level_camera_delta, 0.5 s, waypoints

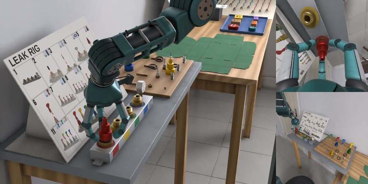R -89 550 913, 0 100 -1, 26 -1 -96, 43, tips 0 -30 152, 26 15 152, -26 15 152. Base. Camera 605, 0 43 90, 100 0 0

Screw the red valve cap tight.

R501500501500391501501t500499500i500500500m499500500 B500500500
